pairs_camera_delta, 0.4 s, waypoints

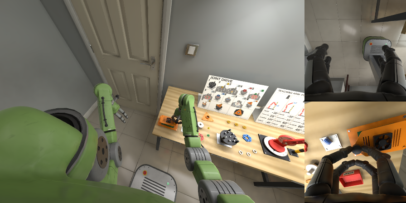R 207 151 813, 0 62 78, -86 -40 32, 19, tips 19 -13 146, 18 22 149, -18 5 139, -18 -6 140. L -254 102 718, 0 62 78, 94 28 -22, 126, tips 18 74 147, 18 -74 147, -18 -74 147, -18 74 147. Base. Camera 793, 0 -62 -78

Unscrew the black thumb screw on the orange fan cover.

R: position x=-8 y=-4 z=+1 rotation rx=+0.3 ry=-11.0 rz=-13.9 grip=-15 thumb thumb_x=+0 thumb_y=+21 thumb_z=-12 index index_x=+0 index_y=-14 index_z=-4 middle middle_x=+0 middle_y=-15 middle_z=-9 ring ring_x=+0 ring_y=+15 ring_z=-9 | L: position x=+0 y=+0 z=+1 rotation rx=-0.1 ry=+0.1 rz=+0.0 | base forward=+0 left=+0 turn_left=+0.0
